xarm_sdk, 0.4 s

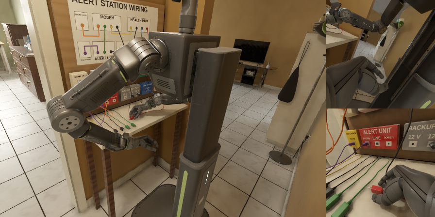R 403 -10 835, -7 71 -70, 99 10 0, 14, tips 13 20 104, 13 58 105, 6 36 62, -8 34 55, -18 33 50. L 75 113 848, -89 -31 -34, -30 95 -8, 6, tips 12 -26 104, 13 -53 105, 5 -36 62, -8 -34 56, -18 -33 50. Base. Camera -368 602 1386, 58 -69 -44, -74 -67 7
right.set_servo_cartesian([402.6, -10.3, 834.8, -179.9, -45.2, 95.8])
right.set_gripper_position(150)
right.move_thumb(12.7, 20.4, 104.4)
right.move_index(12.8, 58.3, 105.3)
right.move_middle(5.6, 36.2, 61.8)
right.move_ring(-8.1, 34.1, 55.4)
right.move_little(-18.3, 33.2, 49.9)
left.set_servo_cartesian([75.0, 112.8, 847.7, -166.5, -69.7, -175.2])
left.set_gripper_position(61)
left.move_thumb(12.3, -26.1, 104.3)
left.move_index(12.9, -52.7, 105.1)
left.move_middle(5.5, -36.3, 62.5)
left.move_ring(-8.2, -34.0, 55.7)
left.move_little(-18.2, -32.8, 50.4)
base.move(0.0, 0.0, 0.0)

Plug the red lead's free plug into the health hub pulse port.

right.set_servo_cartesian([402.9, -8.4, 832.5, -179.9, -45.1, 95.7])
right.set_gripper_position(40)
right.move_thumb(12.8, 27.5, 104.4)
right.move_index(12.8, 50.2, 105.4)
right.move_middle(5.6, 36.5, 61.4)
right.move_ring(-8.1, 33.9, 55.0)
right.move_little(-18.0, 33.3, 49.3)
left.set_servo_cartesian([75.1, 112.8, 847.7, -166.5, -69.7, -175.2])
left.set_gripper_position(63)
left.move_thumb(12.4, -26.0, 104.3)
left.move_index(12.8, -53.1, 105.2)
left.move_middle(5.6, -36.3, 62.2)
left.move_ring(-8.2, -34.0, 55.8)
left.move_little(-17.5, -32.8, 50.2)
